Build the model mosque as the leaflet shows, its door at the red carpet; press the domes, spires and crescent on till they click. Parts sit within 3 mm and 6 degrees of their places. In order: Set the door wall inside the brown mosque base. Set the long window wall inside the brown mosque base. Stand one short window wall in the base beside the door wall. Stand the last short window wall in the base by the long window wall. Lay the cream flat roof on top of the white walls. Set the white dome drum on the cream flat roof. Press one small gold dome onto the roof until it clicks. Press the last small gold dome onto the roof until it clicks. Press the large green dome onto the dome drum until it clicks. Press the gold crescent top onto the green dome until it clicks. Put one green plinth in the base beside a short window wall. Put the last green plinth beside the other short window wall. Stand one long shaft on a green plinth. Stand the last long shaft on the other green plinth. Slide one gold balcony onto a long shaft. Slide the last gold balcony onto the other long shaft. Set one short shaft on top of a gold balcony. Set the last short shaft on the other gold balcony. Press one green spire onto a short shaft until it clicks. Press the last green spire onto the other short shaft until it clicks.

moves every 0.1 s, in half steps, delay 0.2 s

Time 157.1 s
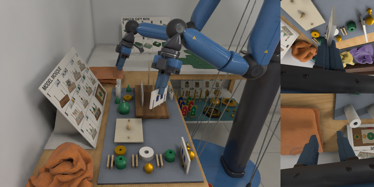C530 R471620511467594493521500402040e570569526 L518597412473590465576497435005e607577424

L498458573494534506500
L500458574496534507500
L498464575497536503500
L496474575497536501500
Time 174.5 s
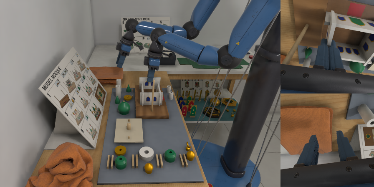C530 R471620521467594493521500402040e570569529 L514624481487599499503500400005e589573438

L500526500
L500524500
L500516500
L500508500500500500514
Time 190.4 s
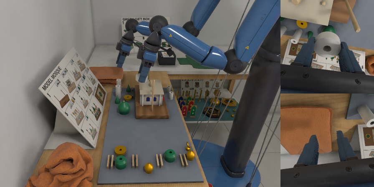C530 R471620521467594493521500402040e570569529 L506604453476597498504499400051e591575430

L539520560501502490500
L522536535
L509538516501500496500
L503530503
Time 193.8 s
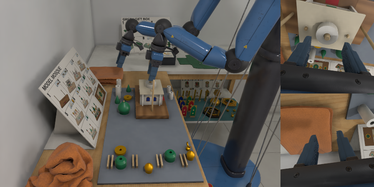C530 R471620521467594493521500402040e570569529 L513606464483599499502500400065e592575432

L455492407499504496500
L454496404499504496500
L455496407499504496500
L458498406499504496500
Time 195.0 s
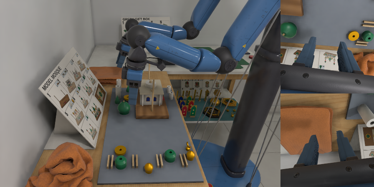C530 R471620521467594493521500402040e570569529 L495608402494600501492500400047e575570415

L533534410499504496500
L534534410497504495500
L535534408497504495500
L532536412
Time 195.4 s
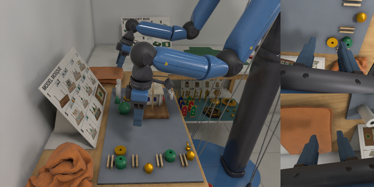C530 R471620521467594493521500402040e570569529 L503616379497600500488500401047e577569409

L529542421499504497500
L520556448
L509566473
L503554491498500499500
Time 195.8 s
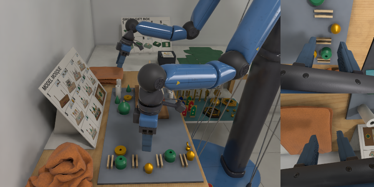C530 R471620521467594493521500402040e570569529 L509626362500600500486500401047e578568403

L501532498
L499514502
hold
hold
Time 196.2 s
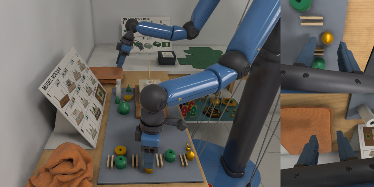C530 R471620521467594493521500402040e570569529 L509635361500600500486500401047e577568402

hold
L500512500
L500526500
L500536500
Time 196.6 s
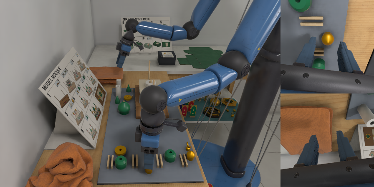C530 R471620521467594493521500402040e570569529 L509637361500600500486500401047e577568402

L500538500
L500528500
L500516500500500500460
L500508500500500500460
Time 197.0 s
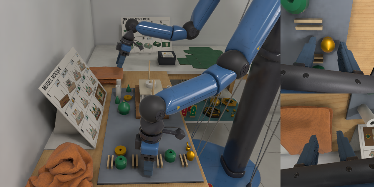C530 R471620521467594493521500402040e570569529 L509644361500600500486500401047e576567401

L500504500500500500460
hold
L500500500500500500464
hold
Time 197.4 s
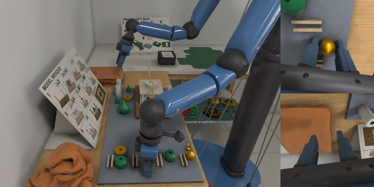C530 R471620521467594493521500402040e570569529 L509645361500600500486500401028e575567401

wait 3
L500482500
L500458500
L500432500
L496414505
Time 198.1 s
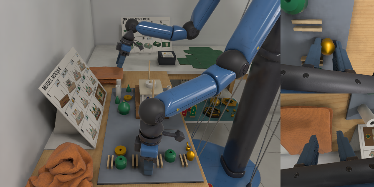C530 R471620521467594493521500402040e570569529 L509641361500600499486499401027e576568402

L483422524499506502500
L468442546496514505500
L454464567496518507500
L445480581497520508500
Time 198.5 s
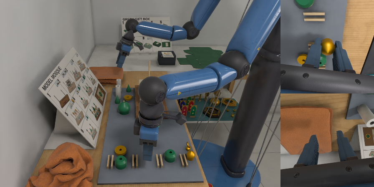C530 R471620521467594493521500402040e570569529 L505624366498600498481497402027e577569405

L442486586497522509500
L442484586496522511500
L445486587499522510500
L448486590499524510500
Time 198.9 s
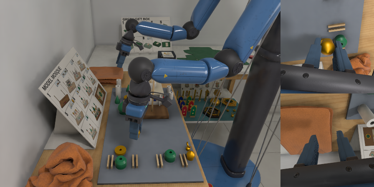C530 R470620521467594493521500402040e570569529 L492621384491599496466493406027e574569411

L460486594499524508500
L476484597500526506500
L498484599499526502500
L520484597501526498500
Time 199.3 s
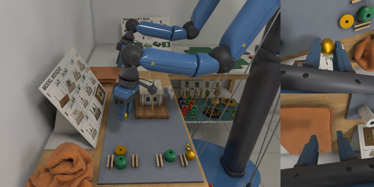C530 R471620521467594493521500402040e570569529 L484617405484599497449489415027e572568418

L538484593502526494500
L550484591501526492500
L560486586501524492500
L566488579499522489500
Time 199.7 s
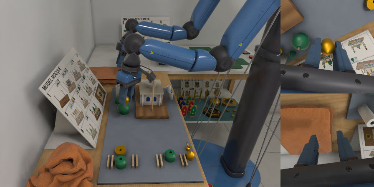C530 R471620521467594493521500402040e570569529 L489614424486599499435490425027e577571424

L569488576499522489500
L571488577499522489500
L569488572498520489500
L559492564498518489500
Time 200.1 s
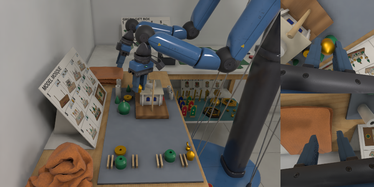C530 R471620521467594493521500402040e570569529 L506611444494600500421495439027e585573428

L540512543501512492500
L521532524501506496500
L508534509501502498500
L504528501
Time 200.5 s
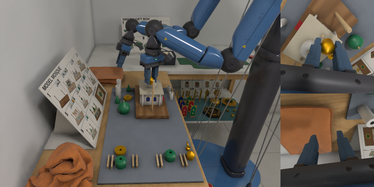C530 R471620521467594493521500402040e570569529 L515614454499600500415499447027e589574430

L501514498
hold
hold
hold
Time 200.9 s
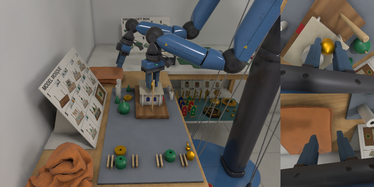C530 R471620521467594493521500402040e570569529 L515617454500600500415500447027e590575430

L500504500
L502510501
L502516501
L500520500
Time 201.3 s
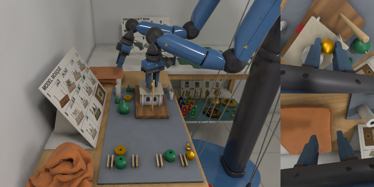C530 R471620521467594493521500402040e570569529 L515619454499600500415499447027e590575430

L500520500
L500516500
hold
hold
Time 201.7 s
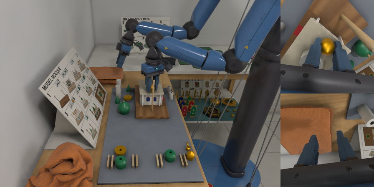C530 R471620521467594493521500402040e570569529 L515622454499600500415499447027e591575430

L503500499
L503492499
L500490500
hold
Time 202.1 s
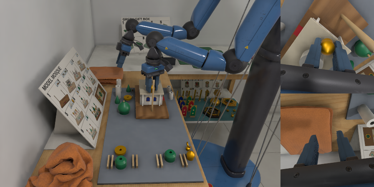C530 R471620521467594493521500402040e570569529 L515621454499600500415499447027e591575430

hold
hold
hold
hold
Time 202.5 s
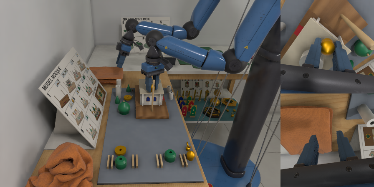C530 R471620521467594493521500402040e570569529 L515621454500600500415499447027e591575430

L500502500
L500506500500500500515
L500504500500500500514
hold
L502500501
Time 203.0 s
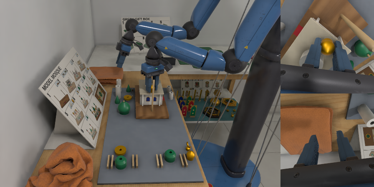C530 R471620521467594493521500402040e570569529 L515622454499600499415499447042e591575430

L502498501
L500482500
L500462500
L508448501502494501500
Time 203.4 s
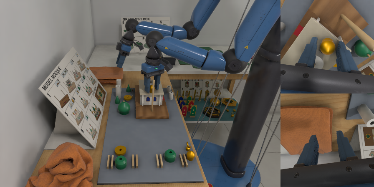C530 R471620521467594493521500402040e570569529 L515619454499600500415499447041e591575430

L518446502502488501505
L533464503503478503500
L546486501507470504500
L548500489505466504500
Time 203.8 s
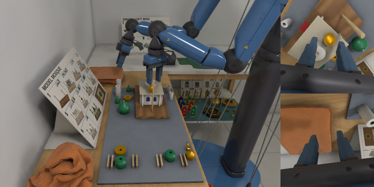C530 R470620521467594493521500402040e570569529 L519610455498600501421499439041e593575429

L540508475503464503500
L534514461501464503500
L530516449502464501500
L525518439500464500500
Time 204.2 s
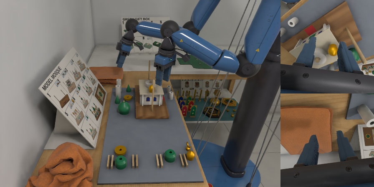C530 R471620521467594493521500402040e570569529 L528611450494600503440499420046e605577425

L523520432500464500500
L520522427498464499500
L519524424499464497500
L518526422499466497500
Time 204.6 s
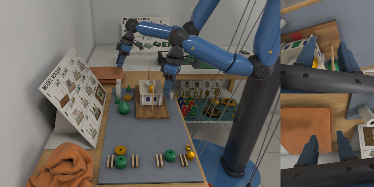C530 R471620521467594493521500402040e570569529 L533616435494600502464499407046e614577423

L519526418499466497500
L517526417499464497500
L517526419499464497500
L517526419499464497500
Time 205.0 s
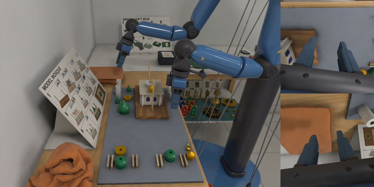C530 R471620521467594493521500402040e570569529 L537621417495600501491500400046e619577424

L517524417497464497500
L515524417497464497500
L517526419499466497500
L517526419501466498500
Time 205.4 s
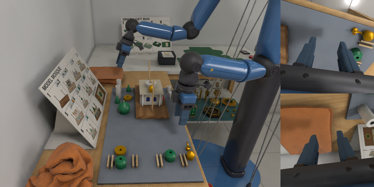C530 R471620521467594493521500402040e570569529 L542628396498600499522500402046e618577425

L516524421499464497500
L516522427499468497500
L514518435499474497500
L509512454501480498500
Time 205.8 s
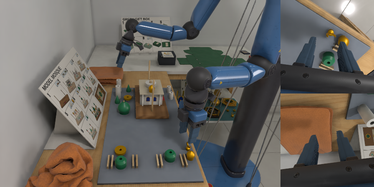C530 R471620521467594493521500402040e570569529 L545633382500600500543500410046e613577424

L505506474500488500500
L502502488
L501500496498498499500
hold
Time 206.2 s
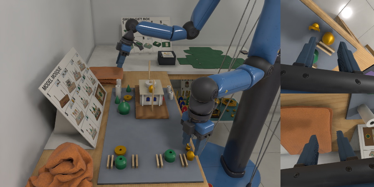C530 R471620521467594493521500402040e570569529 L547635374500600500552500415046e611577423

hold
L500510500
L498522499
L498530499
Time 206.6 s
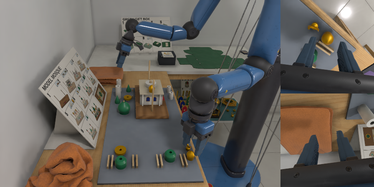C530 R471620521467594493521500402040e570569529 L547636374500600499553499415046e611577423

L500532500
L500524500
L500514500500502500460
L502506501500502500460
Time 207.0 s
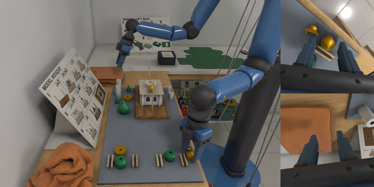C530 R471620521467594493521500402040e570569529 L546642374501600499553499415046e610577422

L502504501500500500460
hold
L500500500500500500464
hold
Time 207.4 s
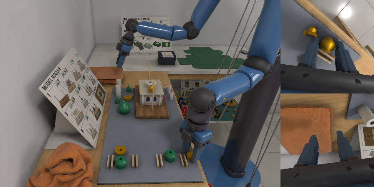C530 R471620521467594493521500402040e570569529 L547643374501600500552499415028e610577422

hold
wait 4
L500480500
L500458500
L500432500
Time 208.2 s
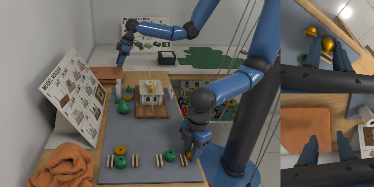C530 R471620521467594493521500402040e570569529 L546641374500600499552499415027e611577422

L499416508502498501500
L498426537503490503500
L494448568504482506500
L491468590506476508500
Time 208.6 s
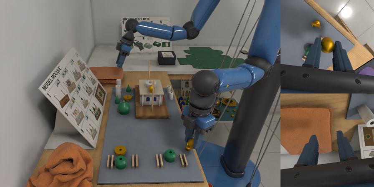C530 R471620521467594493521500402040e570569529 L546626378499600500555501417027e612577423

L489480602506474508500
L490486606506472508500
L488486604507472511500
L487486601507472511500
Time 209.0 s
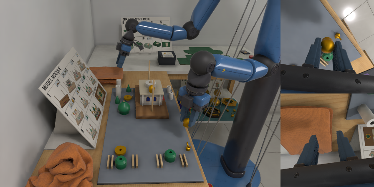C530 R471620521467594493521500402040e570569529 L544620399493600502570506429027e621577427

L483486602505472510500
L478486602504472508500
L476488602503472505500
L471488600502472501500
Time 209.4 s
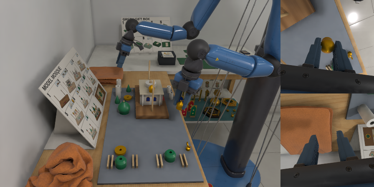C530 R471620521467594493521500402040e570569529 L540617421486599502583513445027e627576424

L467486599503472499500
L463484597501472496500
L459484596502472494500
L458486593503472491500
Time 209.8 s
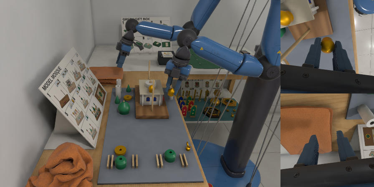C530 R471620521467594493521500402040e570569529 L532613445487599499593512466027e616577422

L456486593504472489500
L456484593503472491500
L457484591503472491500
L459484585503474491500
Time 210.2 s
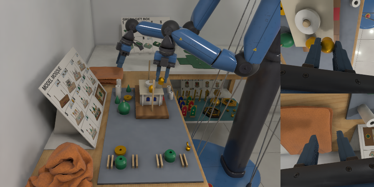C530 R471620521467594493521500402040e570569529 L523610465494600498599505487027e597576431

L462488576505478491500
L474510552504486495500
L486530529503492497500
L494534511
